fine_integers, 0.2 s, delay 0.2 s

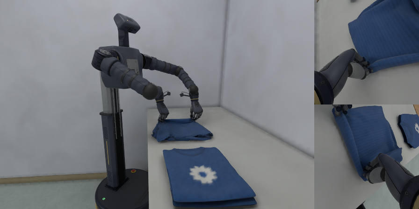R 278 120 48, -31 14 -94, 85 -39 -34, 0, tips 12 42 123, 22 52 126, 1 51 127, -13 47 122, -27 49 109. L 476 241 48, -25 24 -94, -68 65 34, 0, tips 21 -37 125, 22 -53 127, 4 -49 126, -13 -47 122, -28 -48 109. Base. Camera 805 -940 447, -46 86 -23, 88 47 -2
27831,12010,4760,-23903,-15312,2659,0,1213,4181,12319,2239,5150,12607,105,5128,12662,-1274,4671,12203,-2719,4897,10903,47646,24130,4753,11649,-27242,-4820,0,2140,-3677,12465,2209,-5348,12660,439,-4939,12574,-1255,-4675,12176,-2796,-4841,10949,0,0,0

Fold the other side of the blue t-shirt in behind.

27817,12026,4570,-23900,-15315,2660,0,1713,5831,11419,2039,4250,12107,405,4878,12262,-1324,5571,12253,-2919,5647,11053,47678,24186,4583,11646,-27240,-4828,0,1840,-5827,11415,2009,-4248,12110,439,-5039,12324,-1305,-5575,12276,-2946,-5741,10999,1,0,4
